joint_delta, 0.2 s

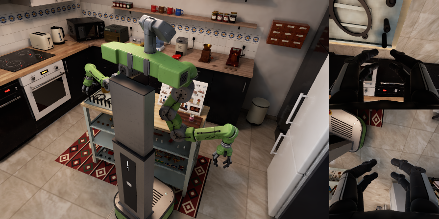R joints 70 -24 39 100 111 151 109, 151 -498 92, -9 -4 -100, 43 -90 0, 31, tips 18 -24 147, 18 23 146, -18 24 147, -18 -24 146. L joints 81 44 -1 56 139 102 88, 135 815 114, -11 27 -96, -93 -36 0, 25, tips 18 21 147, 18 -21 147, -18 -21 147, -18 20 147. Torso joints 809. Base. Camera -802 -678 1109, 68 46 -58, 59 -81 6

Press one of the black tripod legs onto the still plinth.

R499501500499500500501499t500500500i500499500m500500500r500500500 L500497501504499502498499t500499500i500500500m500500500r500500500 B500500500
